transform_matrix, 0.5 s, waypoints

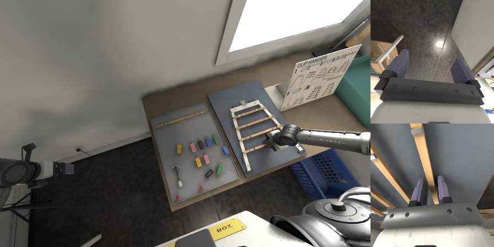R 235 -518 37, 0 -1 -100, -100 -2 0, 26. L 386 471 211, 0 0 -100, 0 -100 0, 94. Base. Head -18 69. Camera 213 -17 800, 35 -11 -93, -31 -95 0
right matrix: 0.018 -1.000 0.003 0.235 -1.000 -0.018 -0.007 -0.518 0.007 -0.003 -1.000 0.037; gripper: 0.026
left matrix: 1.000 0.001 0.000 0.386 0.001 -1.000 0.000 0.471 0.000 0.000 -1.000 0.211; gripper: 0.094
base: 0.000 0.000 0.000
head: -0.314 1.198

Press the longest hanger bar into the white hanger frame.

right matrix: 0.019 -1.000 0.003 0.260 -1.000 -0.019 0.004 -0.483 -0.004 -0.003 -1.000 0.062
